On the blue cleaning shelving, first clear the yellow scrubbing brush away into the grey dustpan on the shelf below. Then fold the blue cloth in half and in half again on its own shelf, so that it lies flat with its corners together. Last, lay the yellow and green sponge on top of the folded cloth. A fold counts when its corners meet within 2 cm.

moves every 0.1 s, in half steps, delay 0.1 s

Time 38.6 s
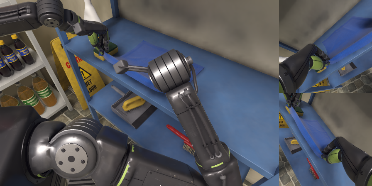C548 R514596348502598521513479597001t516538625i520554626m504554626r488547622l473549609e539612274 L460596395509599509429513431000t516461625i522447626m504448625r488453622l473451609e362558361

R478454475510466500500 L477456475503500496500
R480460478510470500500 L480462480503500496500
R483470482508476500500 L481470484503500496500
R490482490504486499500 L488480489
hold
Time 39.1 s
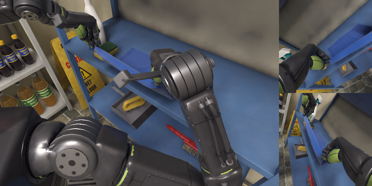C548 R508586342496595531487469594000t517538625i520554627m504554626r488547622l473549609e539613277 L455586390512598513430518431000t516461625i522447626m504448625r488453622l473451609e356554359

hold
hold
hold
hold
R505504507496512501500e500492490 L507506507
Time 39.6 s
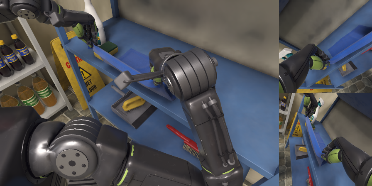C548 R508586342495595531487469594000t517538625i520554627m504554626r488547622l473549609e539613277 L455586390512598512430517431000t516461625i522447626m504448625r488453622l473451609e356554359

R513512517491522502500 L513512517
R518516522487528502500 L518518522498502502500
R520516524487532502500 L520518522e529502500
R520516524487534504500 L520518522e527492495
R518516522487534504500 L520516520e527498497
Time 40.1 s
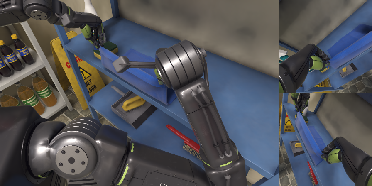C548 R514590347499598521513480597000t516538625i520554627m504554626r488547622l473549609e541607277 L460591395511599511429516432000t516461625i522447626m504448625r488453622l473451609e362555360

R520516522487532502500 L520516520500500500500e530510502
R520516524487532502500 L520518522e532518504
R520518524487532502500 L520518522498502500500e532516502
R520518522487532502500 L520520522
R520516522487532502500 L520518520500500500500
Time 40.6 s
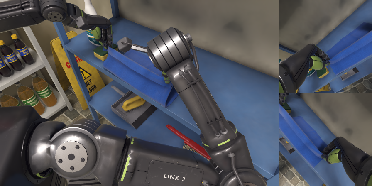C548 R520596353501600508543492590000t515538625i520554626m504554626r488547622l473549609e544599281 L466596401511599510428514432000t516461625i522447626m504448625r488453622l473451609e370559360

R520514522489532502500 L520516520500500500500
R515512517491528502500 L517514518
R512510513492520500500 L512510513500500500500
R505504507496510499500
hold
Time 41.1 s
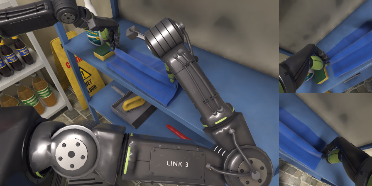C548 R524599358500600500561500579000t515538625i520553626m504554626r488547622l473549609e545593285 L471599405510599509428514432000t516461625i522447626m504448625r488453622l473451609e375562360

R498496500500500500500
L498498500
hold
R500500502 L502500502
R514508513500498500500 L514508511503502496500
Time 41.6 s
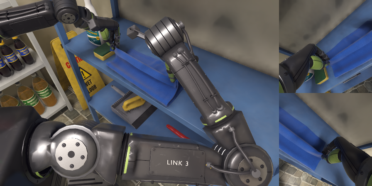C548 R524599358500600500561500579000t515538625i520553626m504554626r488547622l473549609e545593286 L471600405510599510428514432000t516461625i522447626m504448625r488453622l473451609e376562360

R528518524500496500500 L526518522507502493500
R535528529500496498500 L531526529508502491500
R535532529500494498500 L531532527508502489500
R529534526500494500500 L528536524510500490500
R526538524500496500500e496522491 L522536521510500490500
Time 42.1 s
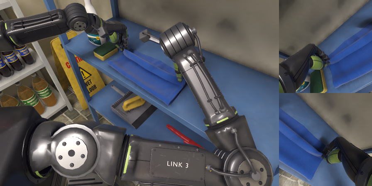C548 R533607366500600499557501582000t515538625i520553626m504554626r488547622l473549609e545595283 L479607412518597516428524435000t516460625i522447626m504448625r488453622l473451609e382570360

R521538518502496500500e493526493 L519536516508500489500
R515532515502496498500e496520491 L514534513508500491500
R509520508 L507518507505500495500
L500504500
hold
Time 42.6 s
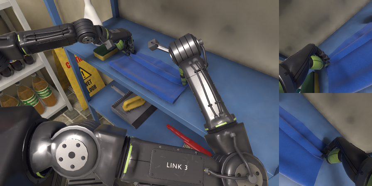C548 R537615369500600500556500583000t515538625i520553626m504554626r488547622l473549609e544599282 L483614416523595521429531436000t516460625i522446627m504448625r488453622l473451609e384575360

hold
Rt504531485i499479491m501491495r500501500 Lt503468485
Rt502521491i500488495m500498497r499507501l498506501 Lt501479490i498511495m500502497r499494501l498494501
Rt501500498i501505499m500509499r499520502l497515501 Lt500501498i499493500m500490500r499485501l498484501
Rt500484500i500517499m500516500r499520500l499520501 Lt499517500i499484499m500482501r500477500l500477500
Rt499481500i499517499m500515500r501514499l501518500 L498498500t499520500i499484500m500484501r500482499
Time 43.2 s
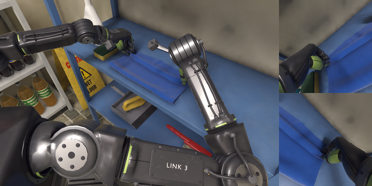C548 R537615369500600500556500583004t515539624i522556626m504559625r487559623l470558610e544599282 L483614415523595521429532436003t516461624i521443626m504443625r487444623l471441610e384575360

Rt500481500i499516499m500511500r501507498l502511499 Lt499518500i500486499m500487500r501490499
Rt500490500i500506500r501506499l502507499 Lt500507499i500494499m500495499r501495499l501496499
Rt500495500m500501500l501503499 Lt500501500
Rt500499500 Lr500498500
Rt500501500i500499500 Li500501500l500499500
